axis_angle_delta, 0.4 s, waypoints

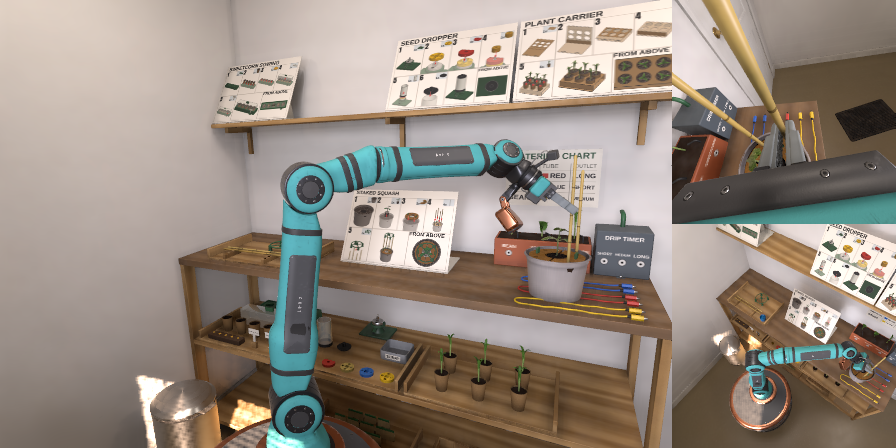R 495 -638 268, 12 -78 -61, -99 -15 0, 6. Base. Camera -769 -604 501, 86 46 -22, 47 -88 -5

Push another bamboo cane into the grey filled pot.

position: 0.0 0.0 -2.0; rotation: 0.02 0.99 -0.11 0.3; gripper: 0.0
base: 0.0 0.0 0.0
